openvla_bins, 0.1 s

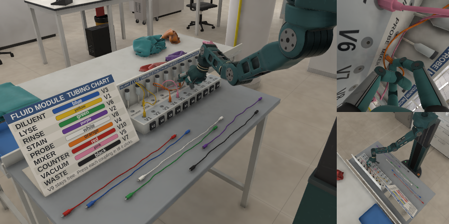R 68 -162 1458, -64 24 73, -41 -91 -6, 14, tips 0 30 106, 7 4 149, -7 4 149. Base. Camera 1625, 0 -84 -54

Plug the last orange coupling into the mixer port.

127 127 130 128 128 128 30 128 128 128 128 128 128 128 128 128 128 128 128
